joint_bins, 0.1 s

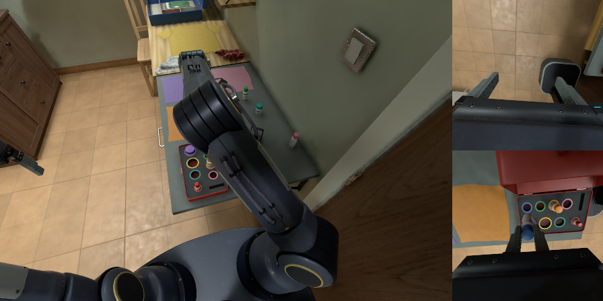R joints -46 63 -59 66 31 74 87, 571 -63 993, 0 0 -100, -100 0 0, 21. L joints 20 14 -6 82 -17 75 -23, 419 460 1073, 0 0 -100, 0 -100 0, 110. Torso joints 530. Base. Head -15 55. Camera 43 -17 1533, 55 -15 -82, -26 -97 0

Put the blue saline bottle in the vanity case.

130 133 131 131 131 121 126 1 128 128 128 127 128 129 128 255 127 128 128 128 128 128
